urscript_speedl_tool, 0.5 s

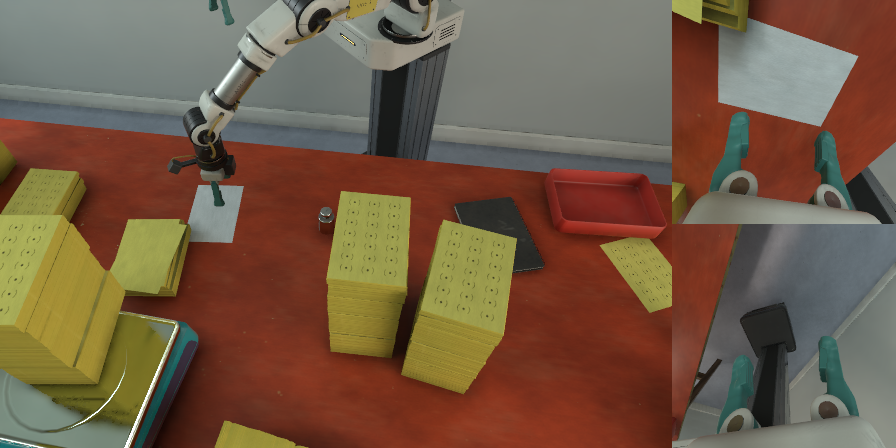R -304 658 1173, 0 100 0, -60 0 80, 72. L -278 851 738, 1 100 1, 3 -1 100, 72. Camera 1693, -1 80 59, 100 1 0

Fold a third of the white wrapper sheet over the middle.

speedl(in_tool([-0.001, 0.000, 0.000, 0.00, 0.00, 0.00]), a=5) # right
rq_move(0) # right
speedl(in_tool([0.007, 0.001, 0.003, 0.00, 0.00, 0.00]), a=5) # left
rq_move(0) # left
